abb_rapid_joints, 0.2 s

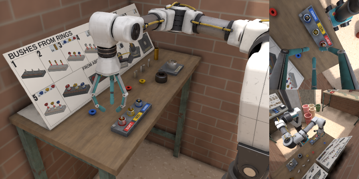R joints 96 9 -82 108 93 -98 -26, 475 132 78, 0 0 -100, -57 82 0, 42, tips 0 -27 199, 24 14 200, -24 14 199. Torso joints 285. Base. Camera 16 610 573, 50 -68 -54, -80 -60 0
MoveAbsJ [95.9,8.8,-82.0,108.0,93.3,-97.8,-25.5], vmax, fine, tool0;
g_MoveTo 42.5;
Set_thumb [0.0,-27.5,199.0];
Set_index [24.0,14.3,199.6];
Set_middle [-23.8,13.8,199.5];
Set_torso [284.8];
Set_base [0.0,0.0,0.0];

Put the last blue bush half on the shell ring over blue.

MoveAbsJ [95.7,7.8,-82.3,101.0,91.7,-97.5,-31.6], vmax, fine, tool0;
g_MoveTo 42.3;
Set_thumb [0.0,-27.3,198.8];
Set_index [24.6,14.6,199.4];
Set_middle [-23.7,14.5,199.4];
Set_base [0.0,0.1,0.0];
